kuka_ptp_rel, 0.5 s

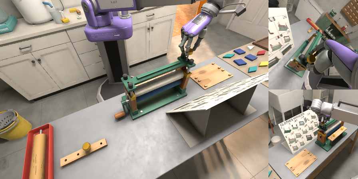R joints -54 99 226 -35 -114 108, 522 473 278, 0 0 -100, 43 -90 0, 37, tips 15 21 122, 25 72 123, 6 73 123, -8 28 67, -17 31 58. Torso joints 654. Base. Camera 991 240 586, -65 -4 -76, 2 100 -7

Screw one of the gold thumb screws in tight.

PTP_REL {A1 -0.06, A2 0.02, A3 -1.4, A4 -0.23, A5 0.47, A6 -0.88}
GRIP(46.7)
SET_thumb({thumb_x 0.0, thumb_y -1.2, thumb_z 0.2})
SET_index({index_x 0.0, index_y 2.1, index_z 0.0})
SET_middle({middle_x 0.2, middle_y 1.4, middle_z 0.0})
SET_ring({ring_x 0.2, ring_y 1.0, ring_z 3.5})
SET_little({little_x -1.2, little_y 1.3, little_z 7.8})
